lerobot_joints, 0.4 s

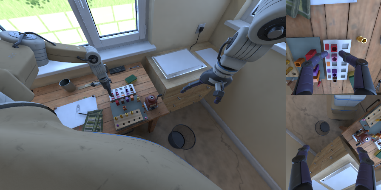R joints 110 11 -100 93 -84 19 81, 390 -123 298, 0 0 -100, 0 100 0, 126, tips 0 -74 146, 0 74 147. L joints 80 53 -110 91 -62 -7 -8, 363 400 75, 1 0 -100, 72 70 1, 28, tips 0 23 146, 0 -22 147. Torso joints 559. Base. Camera 83 28 664, 50 20 -84, 37 -93 0
{"right_j1.pos": 109.8, "right_j2.pos": 11.3, "right_j3.pos": -99.5, "right_j4.pos": 92.5, "right_j5.pos": -83.6, "right_j6.pos": 18.5, "right_j7.pos": 80.8, "right_grip.pos": 100, "right_thumb_x.pos": 0.0, "right_thumb_y.pos": -74.4, "right_thumb_z.pos": 146.1, "right_index_x.pos": 0.0, "right_index_y.pos": 73.6, "right_index_z.pos": 146.7, "left_j1.pos": 80.2, "left_j2.pos": 53.3, "left_j3.pos": -109.6, "left_j4.pos": 91.4, "left_j5.pos": -61.8, "left_j6.pos": -7.5, "left_j7.pos": -8.2, "left_grip.pos": 22, "left_thumb_x.pos": 0.0, "left_thumb_y.pos": 22.5, "left_thumb_z.pos": 145.8, "left_index_x.pos": 0.0, "left_index_y.pos": -22.3, "left_index_z.pos": 146.7, "t1.pos": 558.7, "forward.pos": 0.0, "left.pos": 0.0, "turn_left.pos": 0.0}

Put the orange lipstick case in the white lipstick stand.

{"right_j1.pos": 109.8, "right_j2.pos": 11.3, "right_j3.pos": -99.5, "right_j4.pos": 92.5, "right_j5.pos": -83.6, "right_j6.pos": 18.5, "right_j7.pos": 80.7, "right_grip.pos": 100, "right_thumb_x.pos": 0.0, "right_thumb_y.pos": -74.4, "right_thumb_z.pos": 146.1, "right_index_x.pos": 0.0, "right_index_y.pos": 73.6, "right_index_z.pos": 146.8, "left_j1.pos": 80.7, "left_j2.pos": 51.0, "left_j3.pos": -107.2, "left_j4.pos": 101.6, "left_j5.pos": -66.5, "left_j6.pos": -11.1, "left_j7.pos": 3.6, "left_grip.pos": 22, "left_thumb_x.pos": 0.0, "left_thumb_y.pos": 22.6, "left_thumb_z.pos": 145.8, "left_index_x.pos": 0.0, "left_index_y.pos": -22.2, "left_index_z.pos": 146.8, "t1.pos": 558.7, "forward.pos": 0.0, "left.pos": 0.0, "turn_left.pos": 0.0}
